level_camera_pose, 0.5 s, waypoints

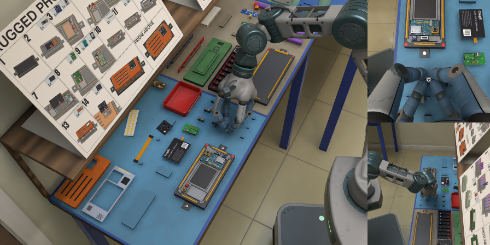R 55 1020 725, -25 87 -43, -31 35 88, 13, tips 0 -16 157, 16 0 157, 0 16 157, -16 0 158. Base. Camera 1061, -6 81 58, 100 8 0
R514755431475587457469535588013t500500500i500500500m500500500r500500500 B500500500

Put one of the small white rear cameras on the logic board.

R513757430475586456469536588004t500505500i495500500m500495500r505500500
